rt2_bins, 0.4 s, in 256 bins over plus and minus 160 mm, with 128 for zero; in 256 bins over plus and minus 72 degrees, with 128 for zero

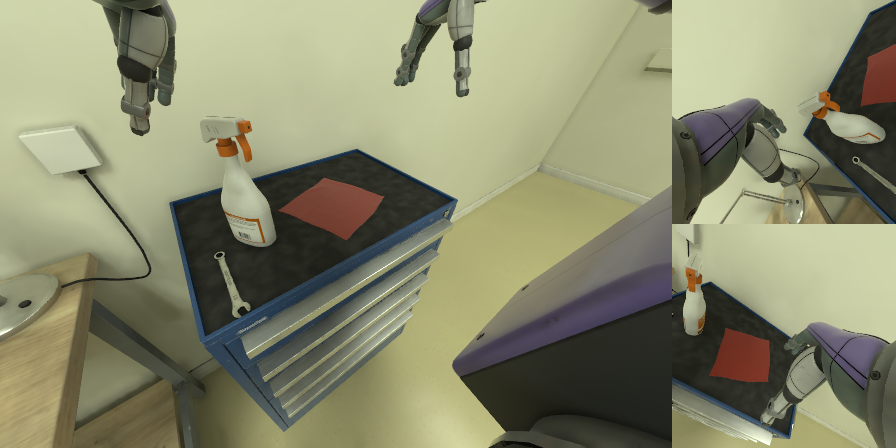R 413 -410 312, 0 0 -100, 100 0 0, 96, tips 15 -12 123, 21 106 124, 4 106 125, -13 107 122. L 500 -36 310, 26 34 -90, -93 33 -14, 64, tips 15 -8 124, 21 -87 125, 4 -87 125, -12 -86 122. Camera 153 -49 371, 63 -44 -65, -57 -82 0

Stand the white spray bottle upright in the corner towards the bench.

0 128 128 128 128 128 128 0 128 128 128 128 128 128 128 128 128 128 128 128 135 105 126 148 118 112 91 128 128 128 128 130 128 128 130 128 128 128 128
